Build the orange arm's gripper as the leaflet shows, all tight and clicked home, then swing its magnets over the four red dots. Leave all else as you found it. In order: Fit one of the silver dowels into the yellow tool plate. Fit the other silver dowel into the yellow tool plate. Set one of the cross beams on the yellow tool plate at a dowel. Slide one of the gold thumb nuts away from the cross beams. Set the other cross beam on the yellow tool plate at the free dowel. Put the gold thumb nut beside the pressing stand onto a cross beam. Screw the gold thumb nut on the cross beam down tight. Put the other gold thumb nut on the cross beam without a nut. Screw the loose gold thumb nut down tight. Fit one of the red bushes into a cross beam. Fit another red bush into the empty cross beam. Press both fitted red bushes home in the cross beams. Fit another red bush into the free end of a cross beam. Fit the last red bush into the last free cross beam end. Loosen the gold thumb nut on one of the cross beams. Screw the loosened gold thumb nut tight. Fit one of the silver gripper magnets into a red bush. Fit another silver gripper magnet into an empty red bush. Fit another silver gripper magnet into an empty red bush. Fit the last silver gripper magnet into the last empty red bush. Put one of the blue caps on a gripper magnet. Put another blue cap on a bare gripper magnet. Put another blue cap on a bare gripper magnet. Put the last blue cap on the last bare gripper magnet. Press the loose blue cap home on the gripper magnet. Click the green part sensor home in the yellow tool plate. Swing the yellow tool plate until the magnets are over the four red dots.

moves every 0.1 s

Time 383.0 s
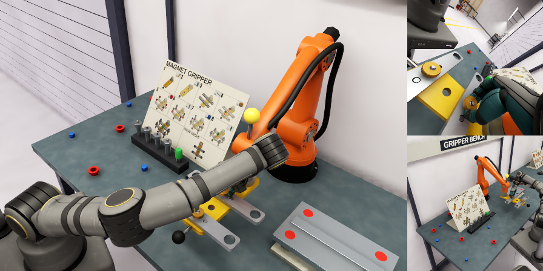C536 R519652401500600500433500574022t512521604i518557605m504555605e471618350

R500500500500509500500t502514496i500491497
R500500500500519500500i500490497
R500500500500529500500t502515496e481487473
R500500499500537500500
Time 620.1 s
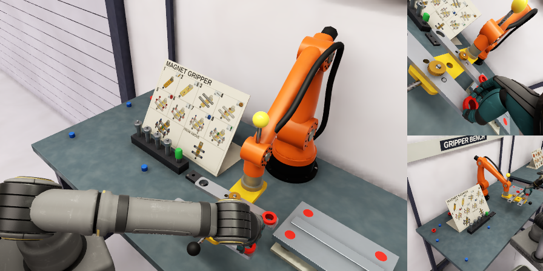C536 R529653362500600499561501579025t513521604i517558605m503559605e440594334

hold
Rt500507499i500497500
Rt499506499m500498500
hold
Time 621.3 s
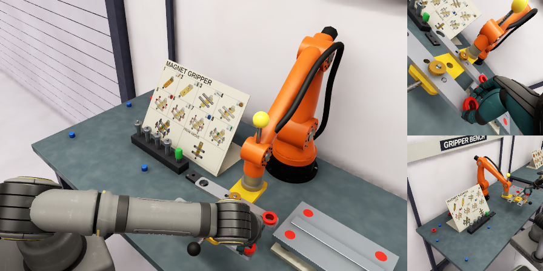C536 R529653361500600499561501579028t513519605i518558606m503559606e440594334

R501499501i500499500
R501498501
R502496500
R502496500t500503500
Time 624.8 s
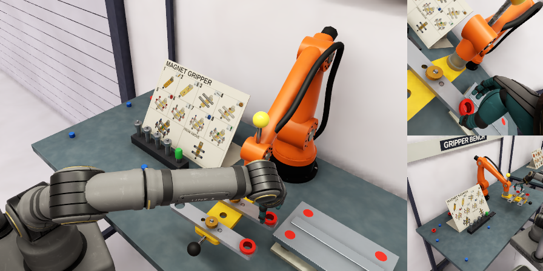C536 R544649381499600499562501578047t513509605i518569606m503569605e455598345

R502503500
R502506500
R502507500
R501509500
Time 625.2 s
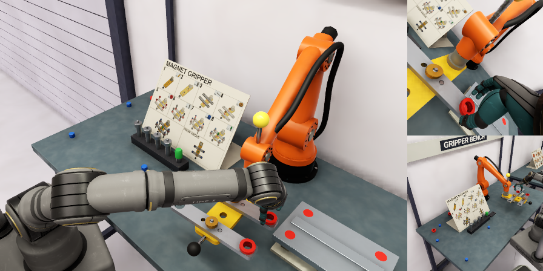C536 R545651381499600499562501578047t513509605i518569606m503569605e455598344

R501509499
R500508499
R501506499
R501504499
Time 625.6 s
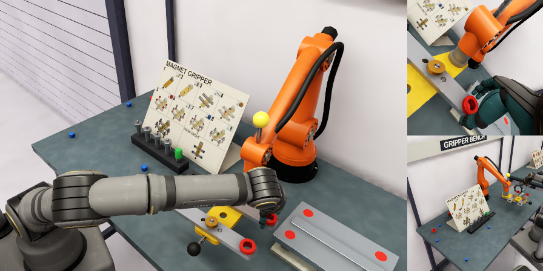C536 R545653381499600499562501578047t513509605i518569606m503569605e455599344

R501503500
hold
hold
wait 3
Rt500506500i500495500m500495500
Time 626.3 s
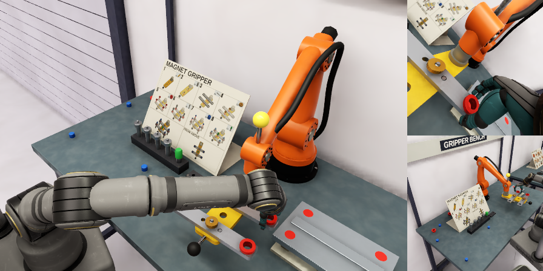C536 R545654381499600499562501578047t513509605i518569606m503569605e456600344

hold
Rm500495500
Rt500505500i500494500m500495500
Rt500504500m500495500
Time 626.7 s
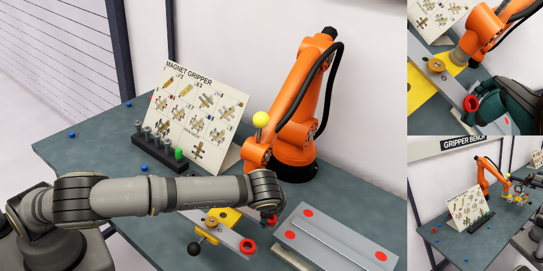C536 R545654381499600499562501578036t513515605i518563606m503564605e456600344

Rt500502499i500497499m500499499
Rt500507499i500494499m500497499
Rt500501500i500498500m500499500
Rt500505500i500496500m500498500
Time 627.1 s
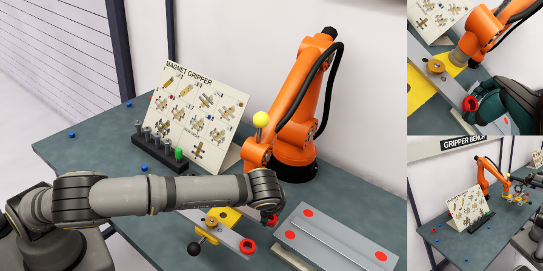C536 R545653381499600499562501578028t513519604i518559605m503561605e456599344

Rt500508499i500495499m500497500
Rt500510498m500496499
Ri500495499
Rt500504499i499496499
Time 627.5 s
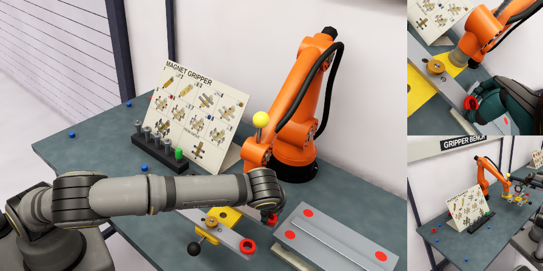C536 R545653381499600499563501578025t513521604i518558605m503560605e456599344

Rt500503500i499497500m501498500
Rt500502500i499498500
Rt500501500i500498500
hold
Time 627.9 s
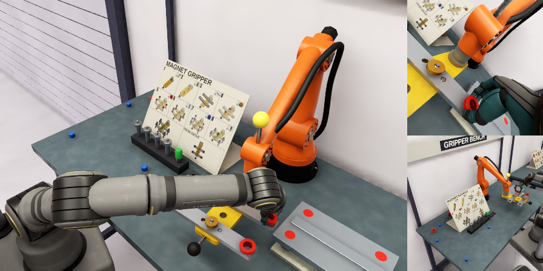C536 R545653381499600499562501578026t513520604i518558605m504560605e456599344

Rt500501500i500499500
hold
Rt500501500
hold
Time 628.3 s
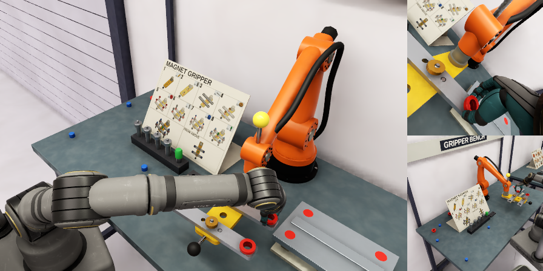C536 R545653381499600499562501578028t513519604i518558605m504560605e456599344

hold
Rt499500500i500501500m499500500
Rt499495500i500506500m500505500
Rt499490500i500512500m500511500
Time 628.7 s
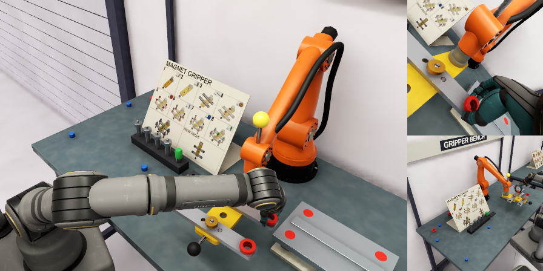C536 R545654381499600499562501578031t513516605i518559605m503561605e456599344

Rt500490500i500514500m500512500
hold
Ri500505500m500504500
hold
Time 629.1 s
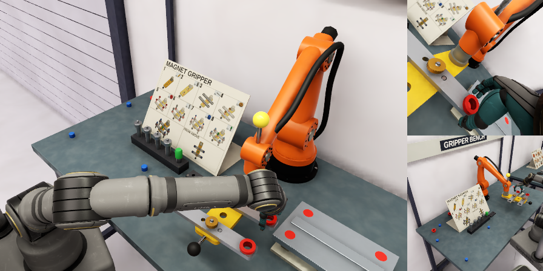C536 R545654381499600499562501578053t513507605i518573605m503572605e456600344

hold
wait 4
R500495500
R500489500
R500480500
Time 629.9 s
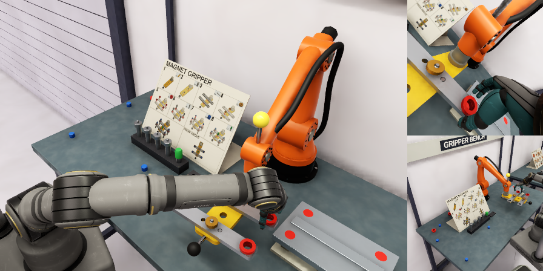C536 R545652381499600499562501578054t513506605i518573605m503572605e456599344

R499475501
R494472503
R487473506
R478477509
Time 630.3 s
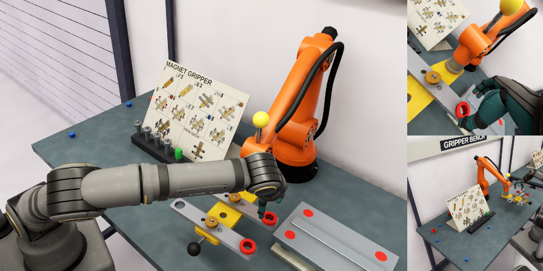C536 R543644381499600499562501578054t513506605i518573605m503572605e453596345

R470482512
R465486513500501500500
R463488514e464473507
R462489514
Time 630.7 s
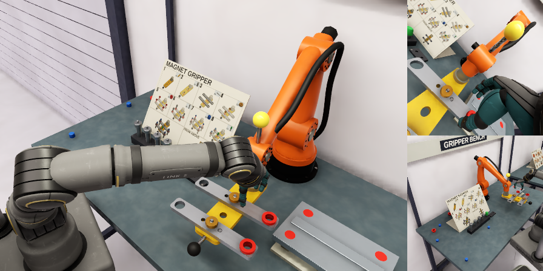C536 R531638386500600499563501577054t513506605i518573605m503572605e443588346

R463489513
R468491511
R474493508
R481495506
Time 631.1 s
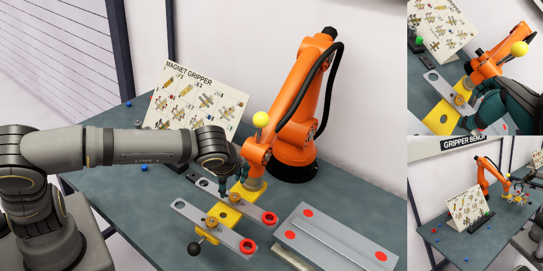C536 R520635389500600499563501577054t513506605i518573605m503572605e432582349

R488496504
R493498502
hold
hold
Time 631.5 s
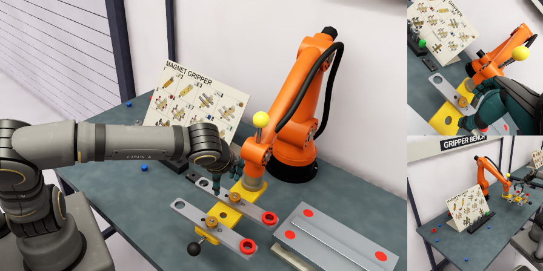C536 R518635390500600499563501577054t513506605i518573605m503572605e429580351

R501499500500501500500
hold
hold
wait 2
B499503500
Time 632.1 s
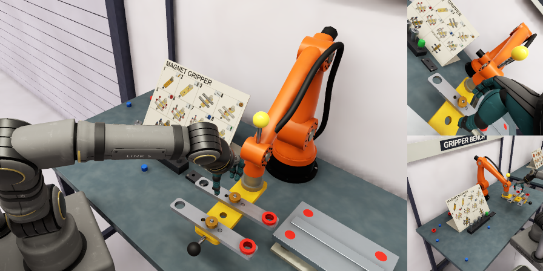C536 R518635390500600499564501577054t513506605i518573605m503572605e429580351

B496509500
B493516500
B489522500
B486528500
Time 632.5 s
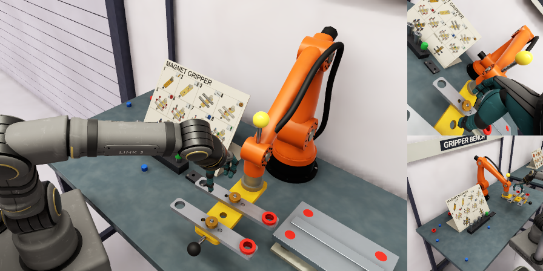C536 R513635393500600499564501577054t513506605i518573605m503572605e424580354

R499500501 B484534500
B481540500
B479546500
B476551499
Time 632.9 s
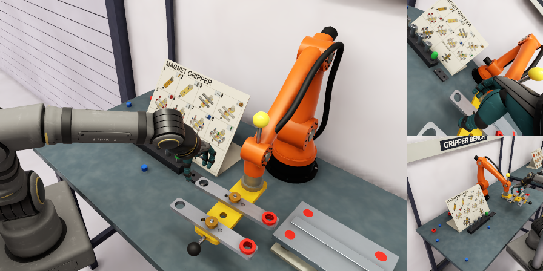C536 R499635402500600499564501577054t513506605i518573605m503572605e409580364

B474555499
B472559500
B470563500
B469566500
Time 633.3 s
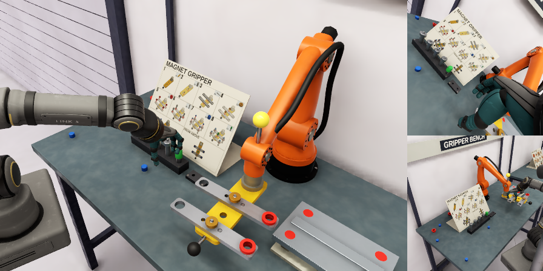C536 R477635417500600499564501577054t513506605i518573605m503572605e387580378

B468568499
B467569499
B467570499
B467571500
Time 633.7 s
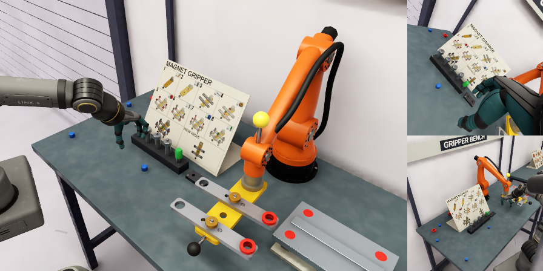C536 R451635433500600499564501577054t513506605i518573605m503572605e362580395

B467571500
B466570500
B467568500
B469566500
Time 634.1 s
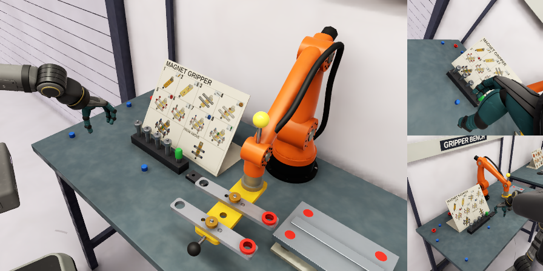C536 R428635449500600499564501577054t513506605i518573605m503572605e336580412

B470564499
B472561499
B473556500
B476552500
